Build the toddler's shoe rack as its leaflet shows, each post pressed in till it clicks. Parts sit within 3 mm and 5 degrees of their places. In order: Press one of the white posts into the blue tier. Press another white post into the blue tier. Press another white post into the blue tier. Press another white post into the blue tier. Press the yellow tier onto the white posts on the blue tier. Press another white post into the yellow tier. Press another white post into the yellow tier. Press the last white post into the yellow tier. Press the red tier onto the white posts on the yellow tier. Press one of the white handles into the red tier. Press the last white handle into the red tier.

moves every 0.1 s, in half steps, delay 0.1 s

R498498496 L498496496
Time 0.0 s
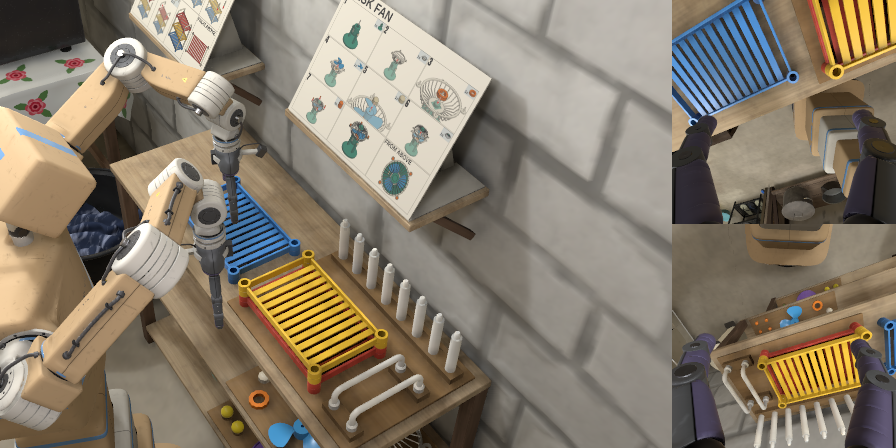C543 R454811526500600504470496595126t500426646i500574647e437733475 L453820615498600499526500403126t500575646i500426647e401743628

R498504496e505514505 L498502496
R498516496e513536507 L498516498e506520497
R498532498e519558508 L498534498e506536499
R500548498e517564508 L498546498e506548501
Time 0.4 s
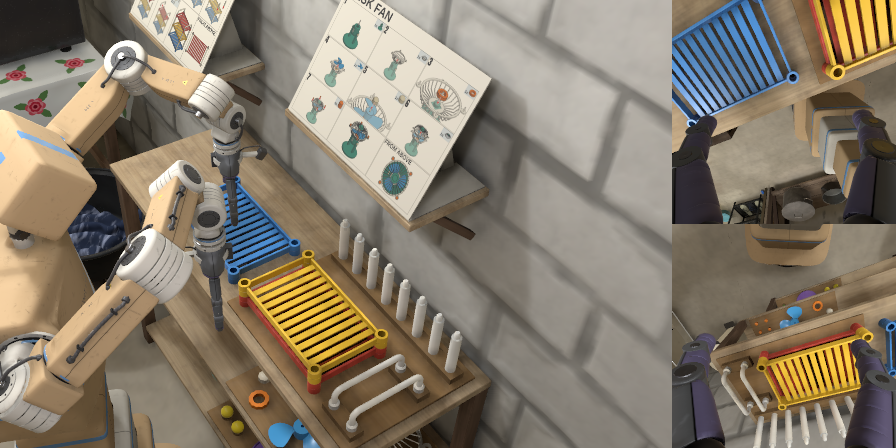C543 R454813526500600504470496595126t500426646i500574647e439736475 L453823615498600499526499403126t500575646i500426647e402745628

R498554496e513558505 L498552496e506552503
R496544497e506546501 L498544496e506546501
R496540497e502542502 L498538496e506542499
R498536496e500540502 L498532498e504540500
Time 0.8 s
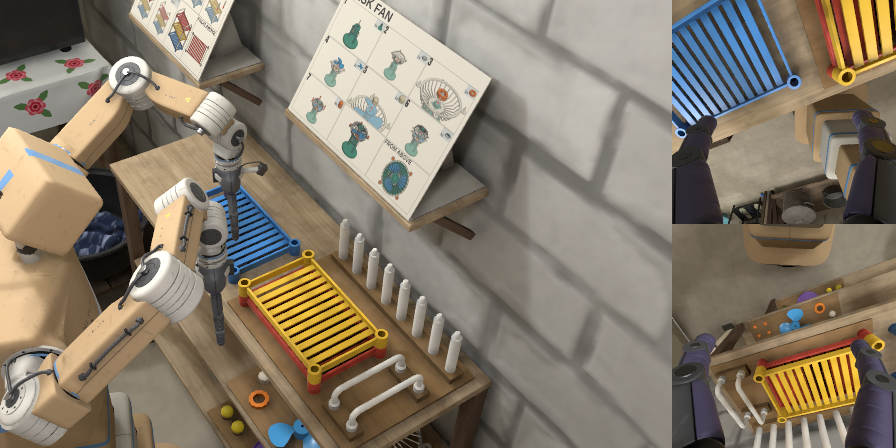C543 R454824526500600504470496595126t500426646i500574647e442748476 L453834615498600499526499403126t500575646i500426647e402755629

R498526496e498536502 L498526498e504536498
R498510496e496522502 Le502520496
hold
hold
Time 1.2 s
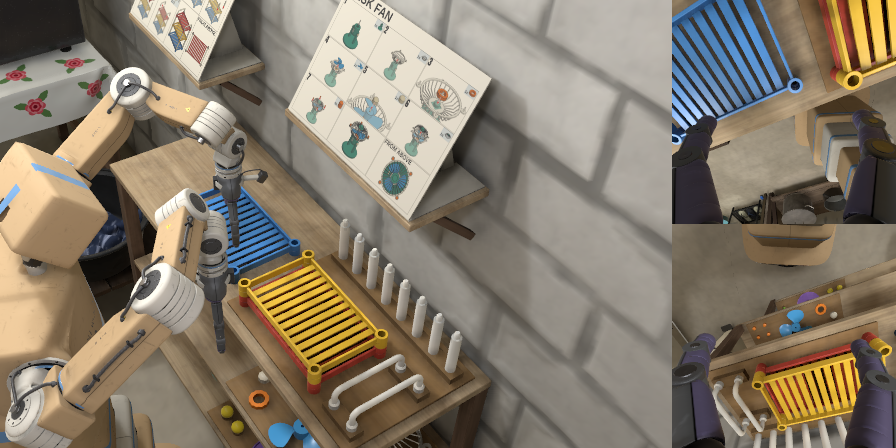C543 R454829526500600504470496595126t500426646i500574647e441755475 L453839615498600499526499403126t500575646i500426647e402761629

hold
hold
R510504497502500496500t500504500i500496500e498498498 L509502489498480496500t500496500i500505500e503498496
R521508493503500492500t500512500i500488500e497492492 L520504480495460491500t500488500i500512500e501494494
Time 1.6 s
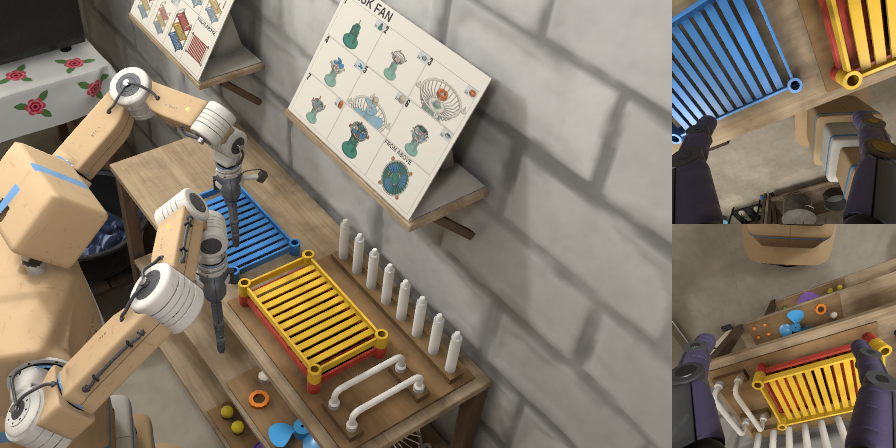C543 R454829526500600504470496595126t500426646i500574647e441755475 L454839615499600499527499404126t500574646i500426647e402761629

R533510488503500488500t500512500e500492486 L529504470492444487500t500488500i500512500e497490494
R540514483504500485500t500510499i500490499e506496483 L532504466490434485500t500490500i500511500e500496498
R546516484504500483500t500507500i500489500e514506482 L536506461488428483500t500493500i500511500e506510503
R549514486504500483500t500505500i500489500 L538506461488430483500t500495500i500511500
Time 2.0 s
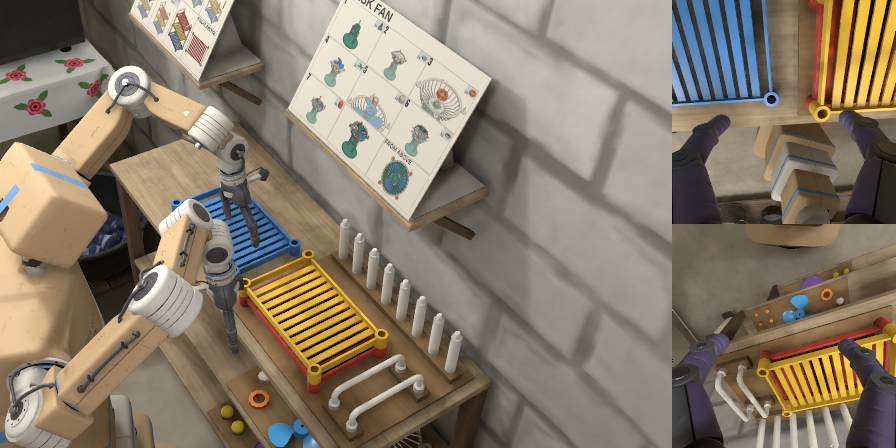C543 R463832524509599506470497595103t500440646i500560647e442753472 L460841609509599494565490425103t500560646i500441647e401760628

R552514484506500481500t500505500i500488500 L540508465490428483500t500495500i500511500
R552514482506500481500t500506500i500489500 L538508465490428483500t500494500i500511500
R552516482506500481500t500507500i500488500 L538506463488428481500t500493500i500511500
R550518484504500481500t500508500i500488500 L536506463484430484500t500492500i500511500
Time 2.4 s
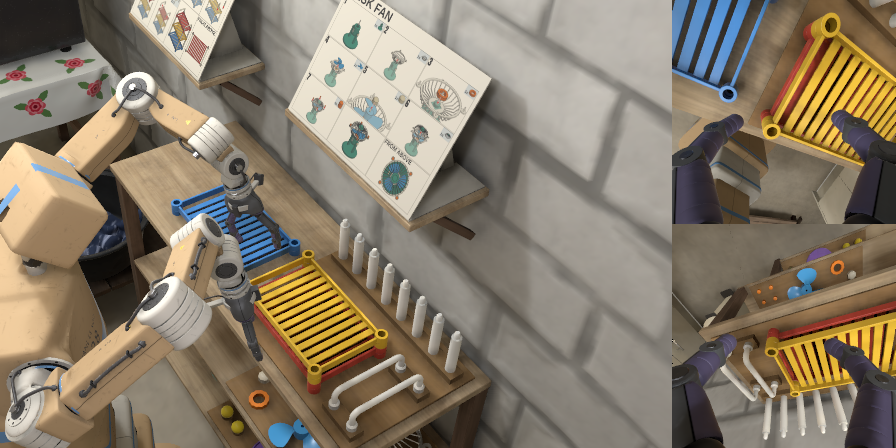C543 R475836521522597509469498595082t500447646i500546647e445755468 L468843601524597496592475469082t500553646i500454647e405763628

R550518484504500479500t500508500i500488500 L536508463482428484500t500492500i500512500
R549516486506500481500t500508500i500488500 L538508465480430484500t500492500i500512500
R548516484506500481500t500508500i500489500 L540508463476432483500t500492500i500511500e528518481
R550516482506500479500t500508500i500495500 L540508461474432481500t500492500i500506500e526518481
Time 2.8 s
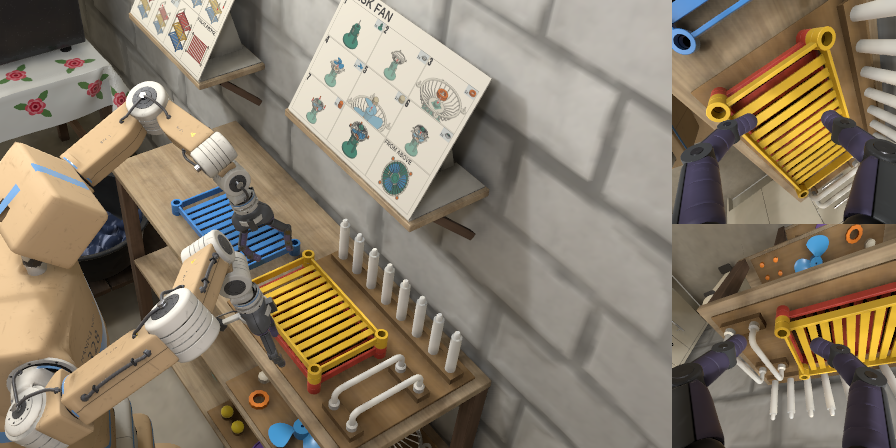C543 R487840519535593512469499595058t500457646i500532647e449758464 L477845593537593498591464523059t500543646i500468647e410767625

R550518482504500481500t500512500i500496500 L536508463470434481500t500489500i500505500
R552518482504500481500t500512500 L534506468468436482500t500488500
R554518481504500481500t500503499i500492498 L536506467465436480500t500496499i500508498
R550518484506500481500t500511496i500479493 L536508467465440480500t500488496i500520493
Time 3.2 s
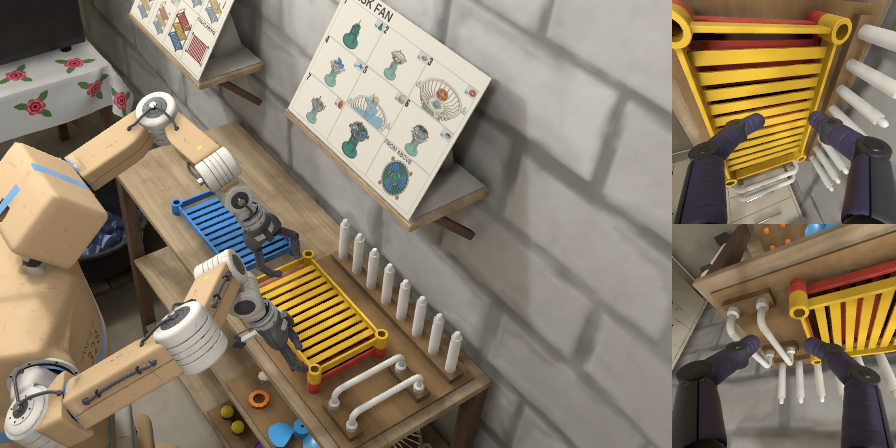C543 R499844515547587515469501595039t500470646i500526647e452761461 L486848584549587499562465570040t500530647i500474647e415772621

R552518484506500479500t500505499i500494499e513520488 L536508465463438480500t500497500i500499500
R550518484504500481500t500512498i500490497 L536506465463438480500
R546514484504500483500t500497502i500512503 L538506463463438478500
R541512487504500483500t500496502i500511503 L538506461465440480500
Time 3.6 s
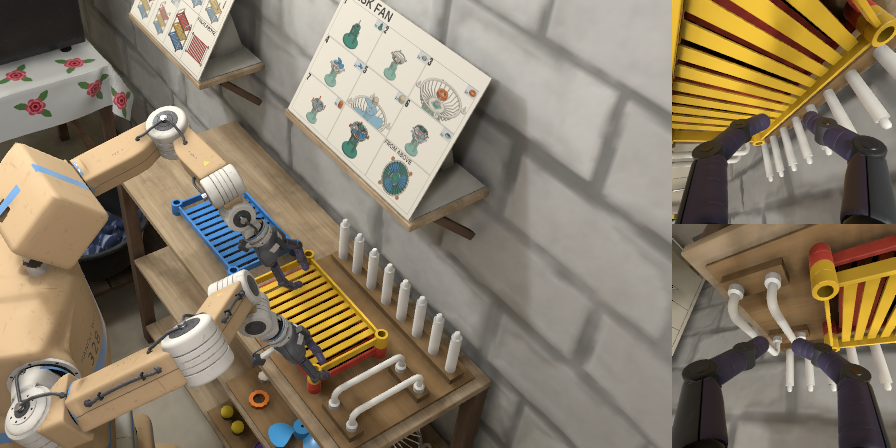C543 R511848512558580517469502595018t500479644i500514643e455765458 L495850576561579503519482597033t500526646i500477646e420778617

R531508490504500485500 L530506468472450483500e527518454
R523508493503500490500 L523504477478460486500
R509502495 L511500489487478491500
Ri500501500
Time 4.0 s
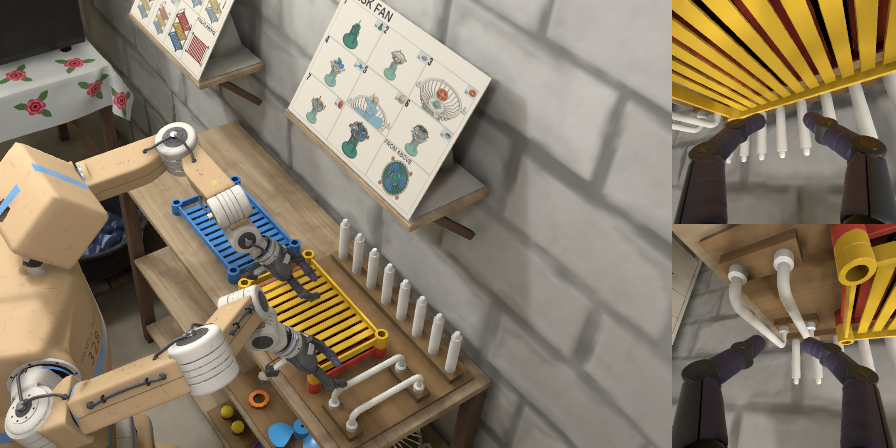C543 R518850510565574519469503595034t500474646i500525647e457769457 L503851570567573510484501599036t500527646i500475647e426782608

hold
R498498500
hold
hold
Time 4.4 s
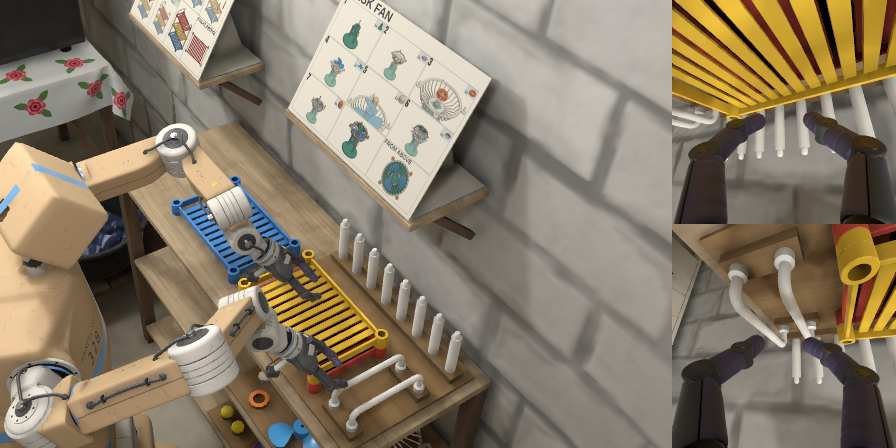C543 R518850510565574519469503595035t500474646i500526647e457769456 L503851570568573510483502599036t500527646i500475647e426782608

R496496500 L496496498
hold
R496496498
hold
hold
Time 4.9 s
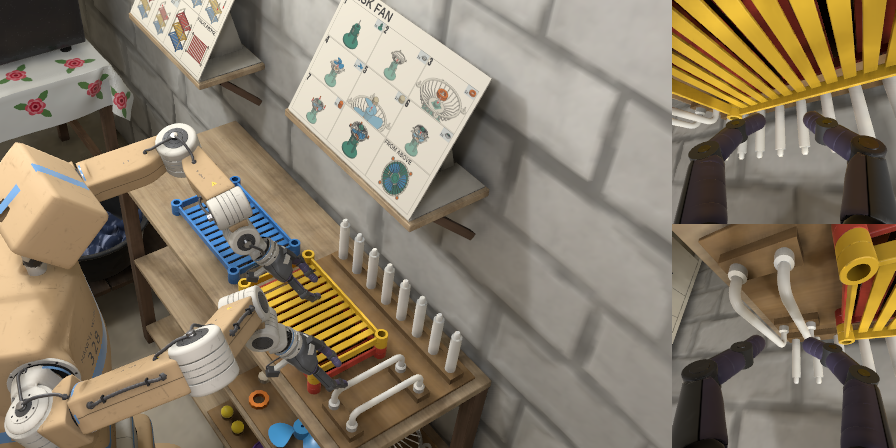C543 R518850510565574519469503595035t500474646i500526647e457769456 L503851570568573510483502599036t500527646i500475647e426782608

hold
B502499503
B508496513
B516493527
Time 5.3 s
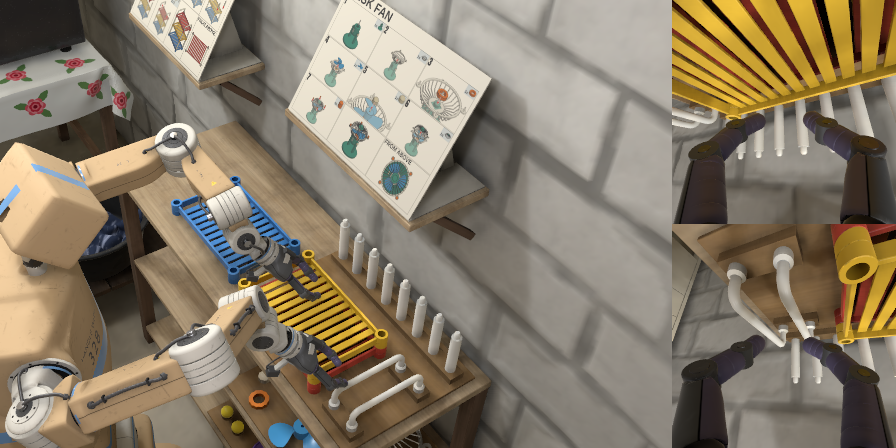C543 R519850511565574519469503595035t500474646i500526647e458769456 L503850571568573510483502598036t500527646i500474647e426782608

B524490540
L500498500 B531487551
B536485559
B538485563
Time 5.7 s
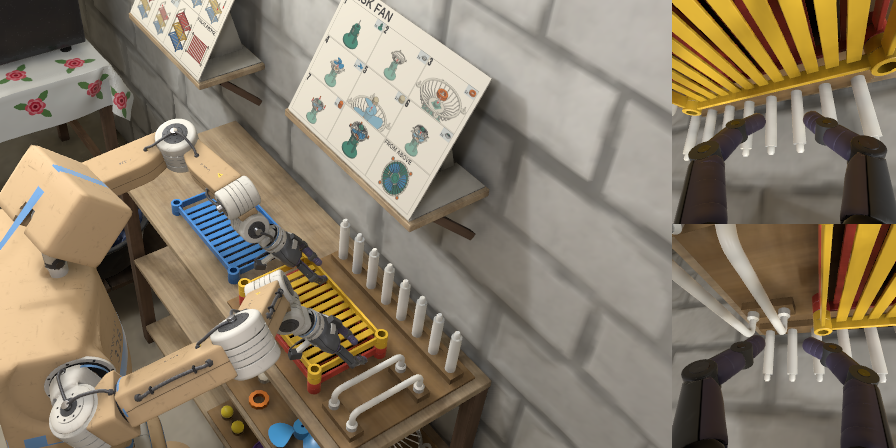C543 R532850532561574529455503589035t500474646i500526647e480769469 L507851589565573521468502595036t500527646i500474647e425782614

B537485562
B535486558
B532487552
B525490541
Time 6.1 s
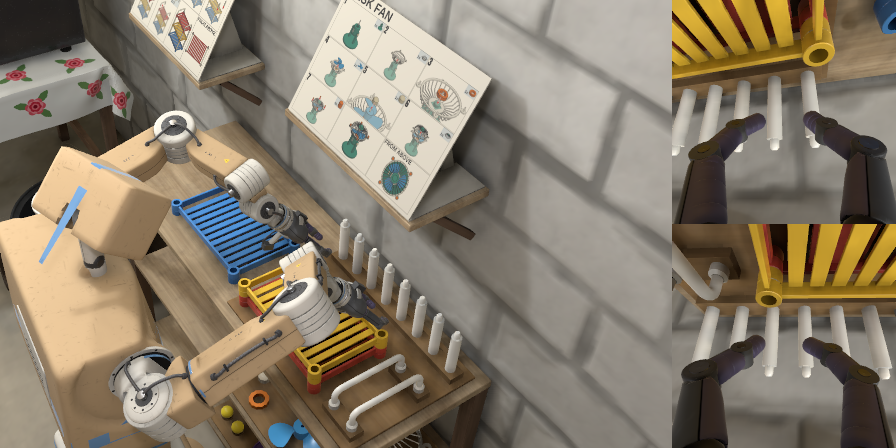C543 R542850558555574539440503580035t500474646i500526647e502769487 L508851609561573531452502588036t500527646i500474647e423782620

B517493528
R494494499 B508496513
hold
hold
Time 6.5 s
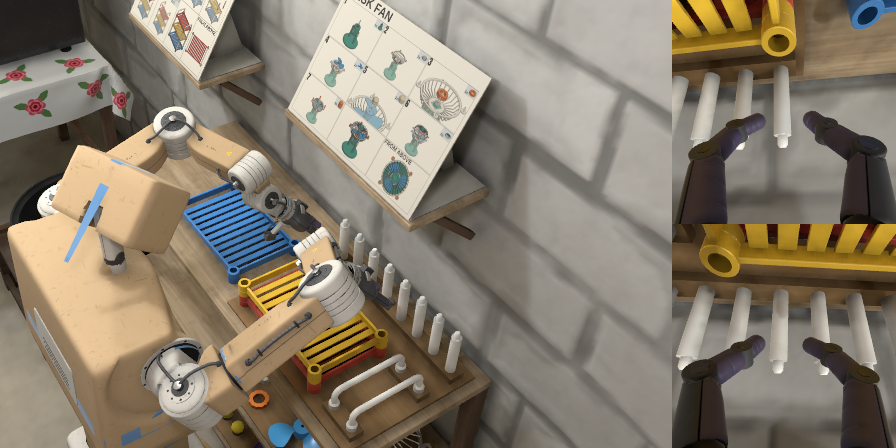C543 R544850566553574542436503577035t500474646i500526647e508769493 L507850616559573535448502585036t500527646i500474647e422782622

hold
hold
R521502508 L519502508
R538508516500502500500 L536508516500502500500
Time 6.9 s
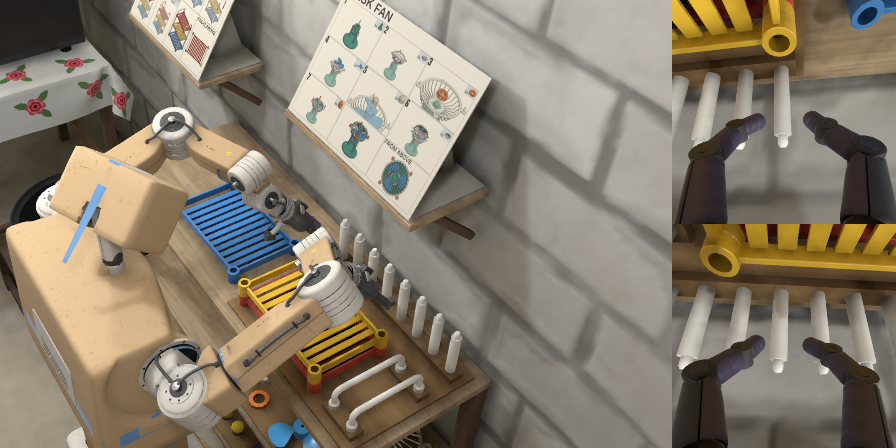C543 R544850567553574542436503577035t500474646i500526647e508769493 L507851616559573535448502585036t500527646i500474647e422782622

R545520521 L545520521
R539528524 L543530521
R531532520 L536534518
R524530515e506546513 L526528513
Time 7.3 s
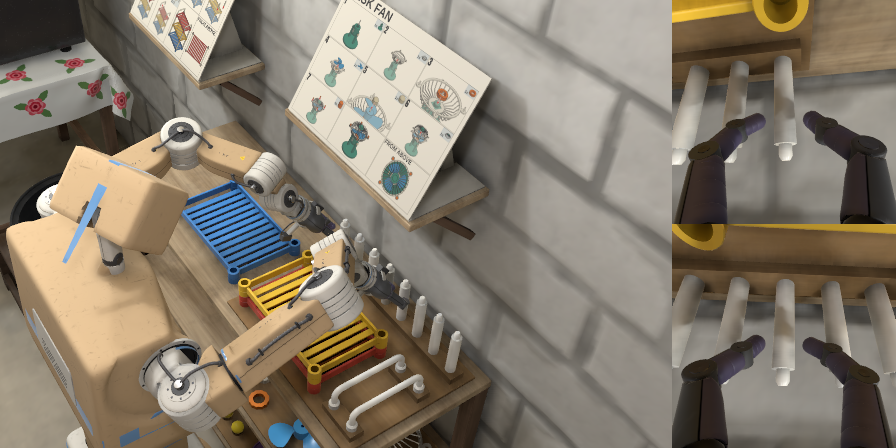C543 R554855571553574541437503577035t500474646i500526647e508775497 L517856620559573534448502585036t500527646i500474647e426786619

R511518509 L511516507
L502504500
hold
hold
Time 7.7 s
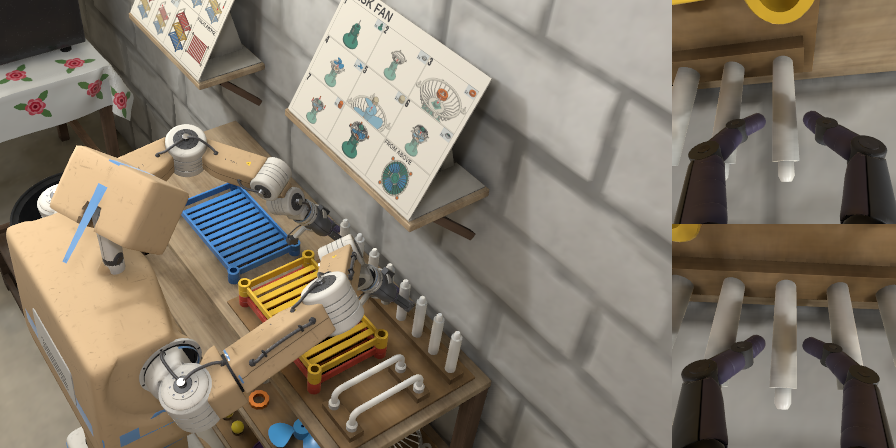C543 R556859573553574541437503577035t500474646i500526647e509781498 L520860622559573534448502586036t500527646i500474647e428790617

hold
hold
Rt500512500i500488500 L500498502t500488500i500512500
R500498500 L504500503
Rt500511500i500488500 Lt500488500i500512500
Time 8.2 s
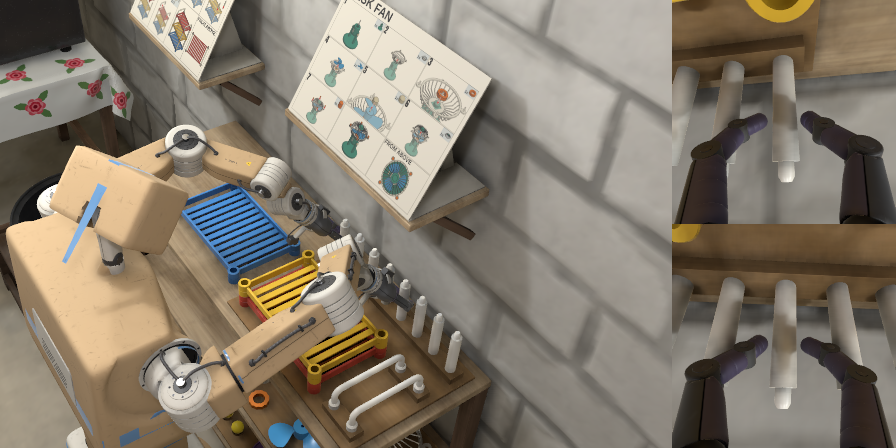C543 R556859573553574541437503577024t500480646i500521647e509781498 L520860622559573534448502586025t500521646i500479647e428790617

Rt500508496i500486494 Lt500491496i500513495
Rt500520490i500469484 Lt500480490i500530484
Rt500529483i500458473 Lt500472484i500541473
Rt500530483 L498498498t500471483i500541473
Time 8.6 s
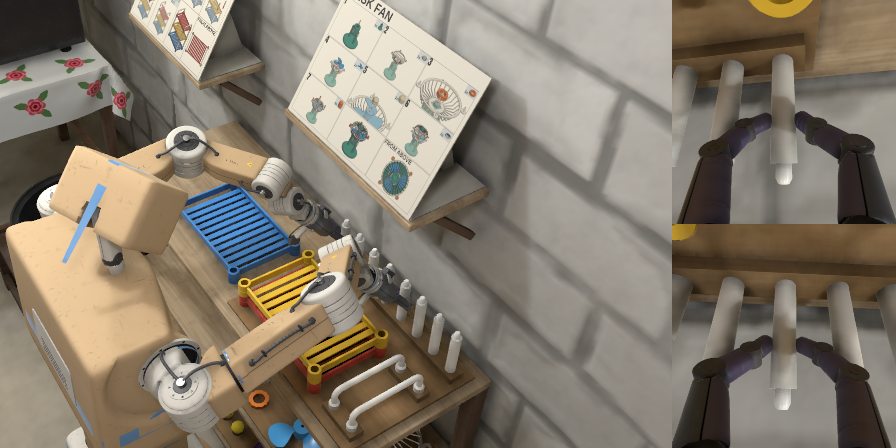C543 R556859574553574541437503577017t500483646i500517646e509781499 L521860622559573534448502586017t500517646i500483647e428790616

R496494498t500530482i500458472 L498494498t500471483i500542472
R496478498t500530483 L496476498
R494462497 L492456499
R483452494500498500500 L468448506
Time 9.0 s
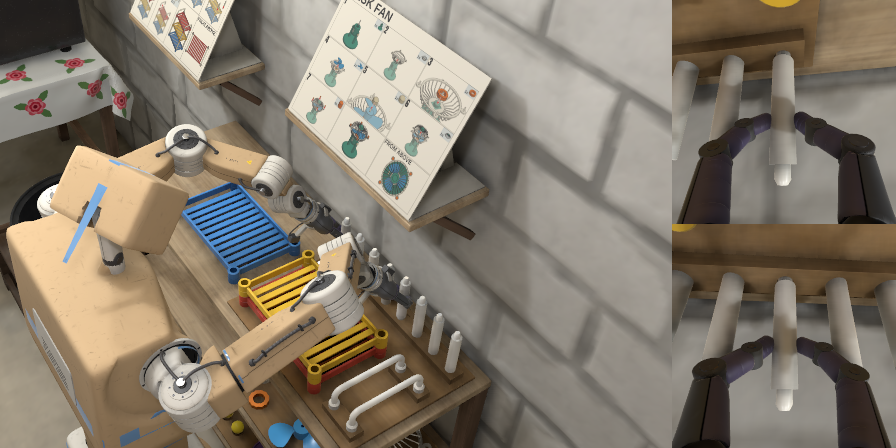C543 R556855573553574541436503577016t500484645i500517646e509779498 L521856622559573534448502586016t500516645i500483646e428788617

R469448494500496500500 L445448515
R451450492500494500500 L424454521500502500500e444466551
R436454490500492500500 L412460523e432470554
R430454490500492500500 L404458522e428474551
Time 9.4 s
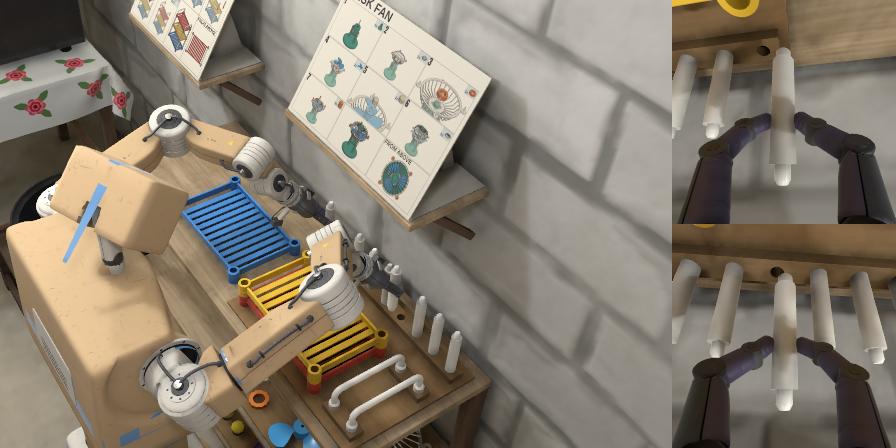C543 R548846572552574543434502575016t500484645i500517646e508773495 L508847626560573534449502586016t500516645i500483646e420782624

R430454490500492500500 L406456521e423474545
R443460493500492500500 L422460519498502502500
R459472493 L444470517
R479486494 L471484510500500502500
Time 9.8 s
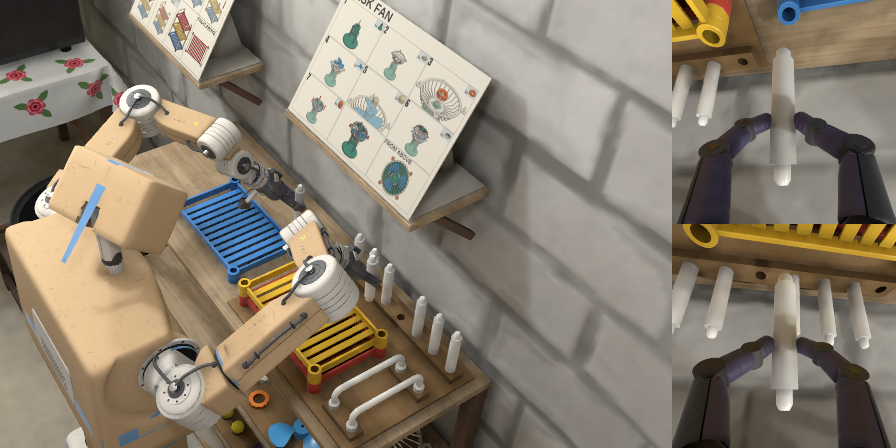C543 R534837571549573547429503571016t500484645i500517646e505764492 L490838631561573532450503587016t500516645i500483646e401776635

Rt500524487i500463478
Rt500518492i500471485
R500498498500498500500t500513495i500479491
hold
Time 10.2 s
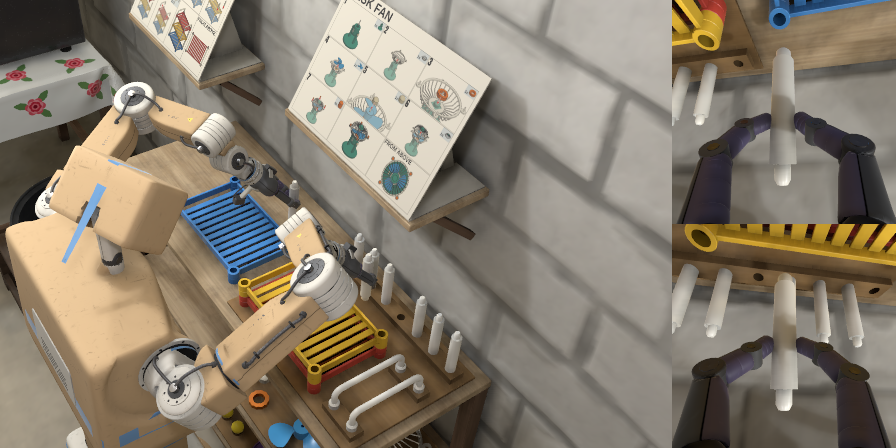C543 R534837571549574547429503571017t500483645i500517646e505764492 L489838631560573533450502587016t500516645i500483646e400776636

R498496496
Li500543471
B500506501
B500517501
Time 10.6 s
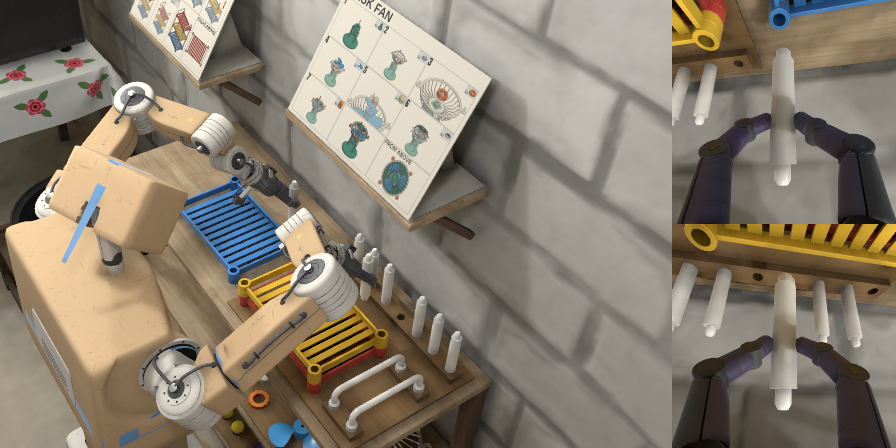C543 R533837571549574547429502570018t500483646i500517646e505764493 L488838632560573533450502586016t500516645i500483646e399776636

B500528500
B500539500
B501548500
B501556500
